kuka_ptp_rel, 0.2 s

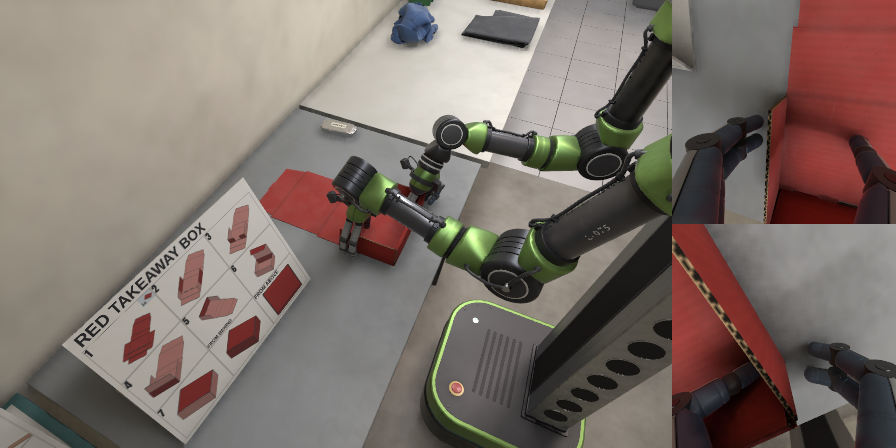R joints -15 -6 105 27 -77 127, 428 -84 7, -3 -9 -100, -38 -92 9, 43, tips 0 -30 130, 12 32 140, -12 27 131. L joints -10 12 87 27 -94 102, 536 122 30, 2 21 -98, -2 -98 -21, 93, tips 0 80 141, 12 -31 148, -12 -31 148. Torso joints 636. Base. Camera 304 713 847, 28 -58 -76, -90 -43 0

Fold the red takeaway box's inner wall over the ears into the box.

R: PTP_REL {A1 -0.21, A2 0.27, A3 -0.44, A4 -0.43, A5 -0.11, A6 0.16}
R: GRIP(42.3)
R: SET_thumb({thumb_x 0.0, thumb_y -9.4, thumb_z 3.0})
R: SET_index({index_x 0.0, index_y 2.7, index_z -8.9})
R: SET_middle({middle_x 0.0, middle_y 7.1, middle_z 1.9})
L: GRIP(83.6)
L: SET_index({index_x 0.0, index_y 9.6, index_z -1.2})
L: SET_middle({middle_x 0.0, middle_y 9.6, middle_z -1.2})
